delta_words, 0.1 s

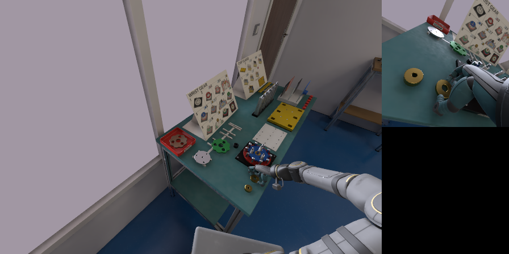R 304 681 361, -18 98 -10, -48 0 87, 22, tips 13 15 91, 14 63 91, 5 37 54. Base. Camera 1481, 0 68 73, 100 0 0

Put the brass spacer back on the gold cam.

R up 32 close 15t500505499i501494498m500500499
